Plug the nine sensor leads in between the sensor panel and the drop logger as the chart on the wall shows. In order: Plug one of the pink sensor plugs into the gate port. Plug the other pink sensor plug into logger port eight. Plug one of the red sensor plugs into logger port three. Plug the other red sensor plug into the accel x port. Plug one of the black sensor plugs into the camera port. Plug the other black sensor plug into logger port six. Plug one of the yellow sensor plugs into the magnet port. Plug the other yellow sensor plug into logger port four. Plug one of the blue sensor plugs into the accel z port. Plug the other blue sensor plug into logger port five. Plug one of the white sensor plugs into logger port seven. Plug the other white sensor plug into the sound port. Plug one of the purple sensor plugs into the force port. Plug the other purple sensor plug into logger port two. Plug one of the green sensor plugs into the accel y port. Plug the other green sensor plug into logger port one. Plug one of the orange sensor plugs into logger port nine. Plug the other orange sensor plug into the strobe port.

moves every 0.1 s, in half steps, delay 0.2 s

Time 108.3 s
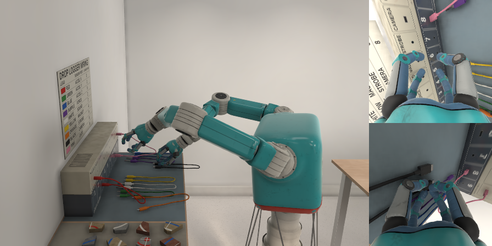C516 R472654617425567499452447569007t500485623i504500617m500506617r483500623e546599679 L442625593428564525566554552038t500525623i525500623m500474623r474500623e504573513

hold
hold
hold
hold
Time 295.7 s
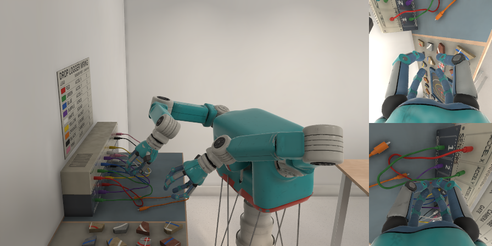C516 R458631537442582499440459569003t500491622i508500621m500508621r491500621e475590609 L491625496424564504549554568036t500524623i524500623m500476623r476500623e584569450

R580540508499500474500t500501499i497500499m500497499r503500499e499510498
R583536508499500474500i499500500m500499500
R584536510502500475500t500499501i502500501m500502501r498500501
R583528508502500475500t500502499i499500499m500498499r502500499
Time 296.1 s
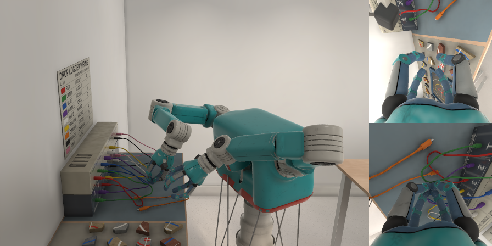C516 R474640538456590498434469569000t500493621i507500621m500506621r493500621e474592608 L491625496424564504549554568036t500524623i524500623m500476623r476500623e584569450

R579524506501500476500t500502500i498500499m500498499 L503498500
R549532505499500480500t500505498i494500497m500494497r506500497
R517544504501500483500t500502499i498500499m500498499r503500499
R504540502501500483500m500498499
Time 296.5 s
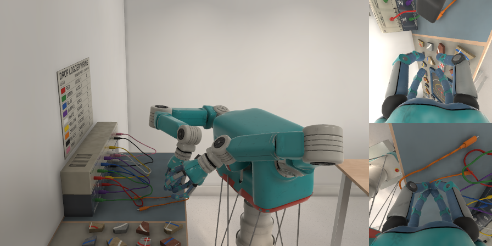C516 R494648540476597499429483569002t500492622i508500621m500508622r492500622e474600606 L491625496424564504549554568036t500524623i524500623m500476623r476500623e584569450

R511528504500500482500t500498501i501500502m500502502r499500502
R539516512500500479500r499500501
R564512519502498475500
R576518522502498472500
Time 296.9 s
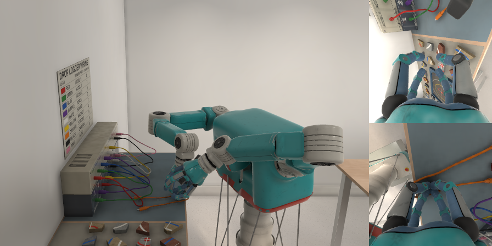C516 R495656540487599499428491569002t500493622i509500622m500508622r492500622e473605607 L491625496424564504549554568036t500524623i524500623m500476623r476500623e584569450

R576522522501500470500t500498502r498500502
R576520522501500470500t500499501r499500501
R571496521501500473500
R542466512501500483500
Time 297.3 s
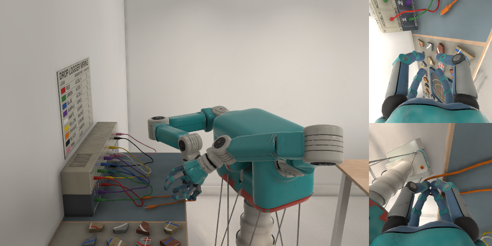C516 R511659545508600500427505568005t500491623i509500623m500509623r491500623e472612608 L491626496424564504549554568036t500524623i524500623m500476623r476500623e584569450

R508442501t500497499i503500500m500503500r497500499
R489444499500500500500t500489499i512500500m500512500r489500499
R480456501500500506500
R470472505499500517500
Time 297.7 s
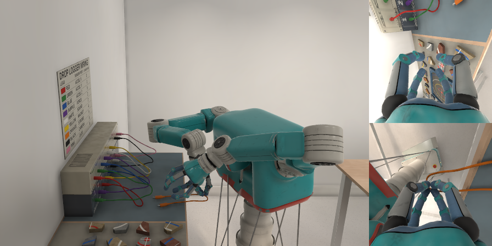C516 R520651547520598501429514568008t500489623i510500623m500510623r489500623e472611609 L491625496424564504549554568036t500524623i524500623m500476623r476500623e584569450

R461486507498498528500t500496500
R458492509499498535500
R458494509498500538500
R457492511498500538500e501458507
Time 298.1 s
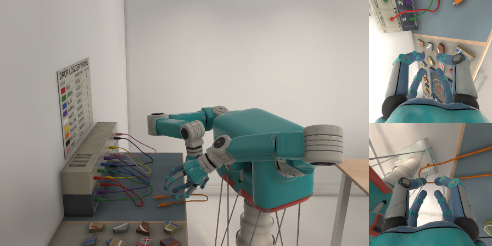C516 R512647548505600500427504568028t500479623i521500623m500521623r480500623e472603610 L491625496424564504549554568036t500524623i524500623m500476623r476500623e584569450

R455490509499500535500e504446507
R457490508499500535500e505452506
R458488509497498534500e504466507
R458488509499498533500e506458508
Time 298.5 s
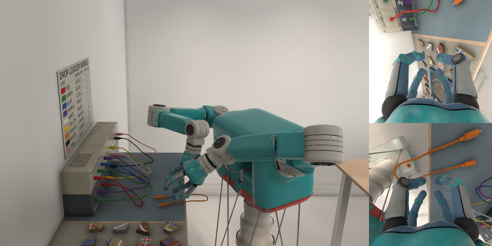C516 R502646550481598499428487568029t500479623i521500623m500521623r479500623e472596611 L491625496424564504549554568036t500524623i524500623m500476623r476500623e584569450

R458490509499500533500e512448505
R457490508499500535500
R455490509500498537500
R452492509498498538500
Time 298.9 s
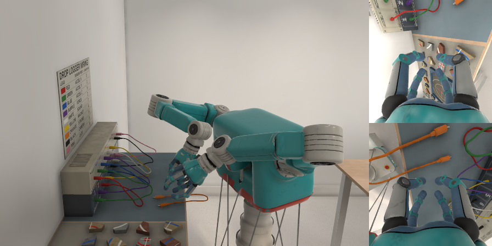C516 R492644552456590497433470568029t500479623i521500623m500521623r479500623e474586612 L491625496424564504549554568036t500524623i524500623m500476623r476500623e584569450

R454494510497498537500e510476499
R458492509497500534500e516464497
R465492509498500528500e515472496
R480496504500500516500
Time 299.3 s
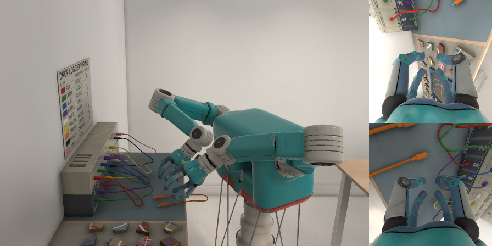C516 R480642554433574495443453567029t500479623i521500623m500521623r479500623e476581612 L491625496424564504549554568036t500524623i524500623m500476623r476500623e584569450

R493498501500500506500
hold
hold
hold
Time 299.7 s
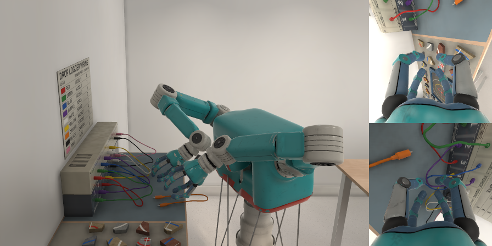C516 R475641555423564495450446568029t500479623i521500623m500521623r479500623e478577612 L491625496424564504549554568036t500524623i524500623m500476623r476500623e584569450

R501498502
R500498500500496500500
R499498496500490500500
R498498491500484500500
R497496487500480500500
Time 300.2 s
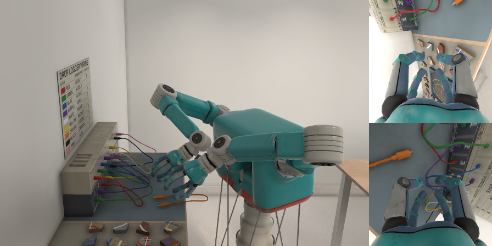C516 R475641554423564494449446567029t500479623i521500623m500521623r479500623e478577612 L491625496424564504549554568036t500524623i524500623m500476623r476500623e584569450

R498496488500484500500
R499498496500492500500
hold
hold
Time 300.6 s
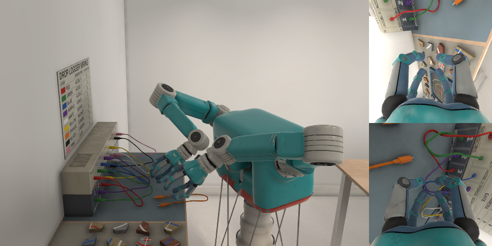C516 R474641552425564484441446560029t500479623i521500623m500521623r479500623e476577615 L491625496424564504549554568036t500524623i524500623m500476623r476500623e584569450

hold
R509506482t500496500i505500500m500504500r495500500
R516516463
R519524455i504500500m500504500
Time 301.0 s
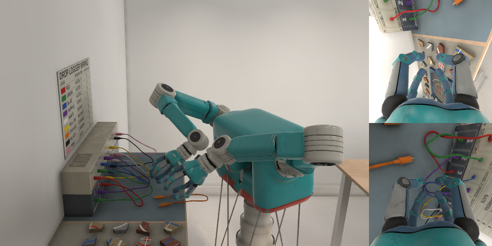C516 R474642551425564484441446560029t500478623i521500623m500521623r479500623e476577615 L491625496424564504549554568036t500524623i524500623m500476623r476500623e584569450

R519528455
R513528468
R504526486
R499524498
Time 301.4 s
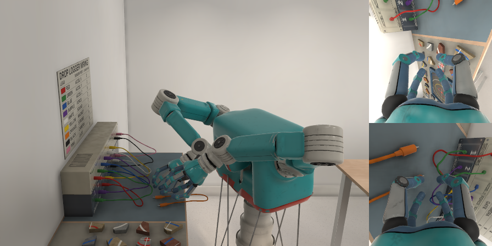C516 R478648542425564484441446560037t500475623i526500623m500525623r475500623e479582605 L491625496424564504549554568036t500524623i524500623m500476623r476500623e584569450

R496520501
R497512500
R500504500
hold
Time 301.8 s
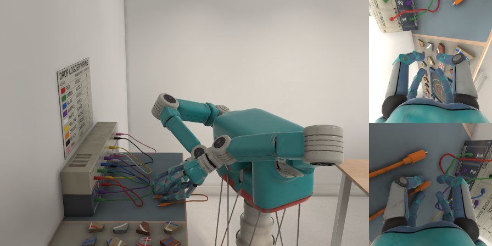C516 R477653541425564484441446560037t500475623i526500623m500526623r475500623e480586603 L491625496424564504549554568036t500524623i524500623m500476623r476500623e584569450

Rt500498501r498500501
hold
Rr497500502
Rt500497502
R501508502r496500502
R501514502t500502501i495500500m500495500r502500501
R501518502t500511501i487500500m500487500r511500501
R500518503t500511501r510500501
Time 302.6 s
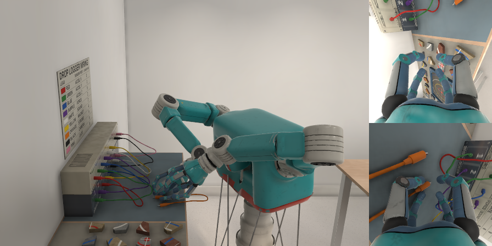C516 R477653540425564483441446560036t500477623i526500623m500526623r477500623e480586602 L491625496424564504549554568036t500524623i524500623m500476623r476500623e584569450

Rt500507501i489500499m500489499
Rt500508493i483500489m500483489r514500490
Rt500520482i471500474m500471474r530500473
Rt500525477i469500468m500469468r535500465
